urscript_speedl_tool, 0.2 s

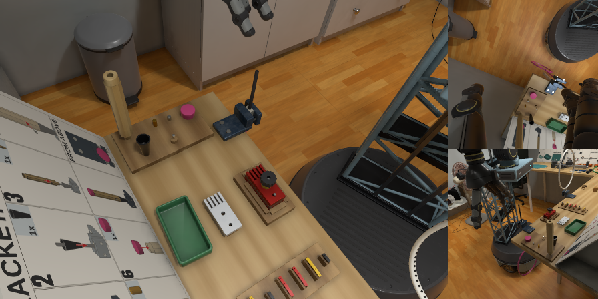R -12 377 591, 0 100 0, 81 0 -59, 152, tips 0 -93 176, 30 118 163, 0 90 178, -30 118 163. Camera 578, 6 83 56, 100 -7 0

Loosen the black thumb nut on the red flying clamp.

speedl(in_tool([0.000, 0.000, 0.000, 0.00, 0.00, 0.00]), a=5)
rq_move(0)
set_thumb([0.000, 0.000, 0.000])
set_index([0.000, 0.006, -0.007])
set_middle([0.000, 0.000, 0.000])
set_ring([0.000, 0.006, -0.007])
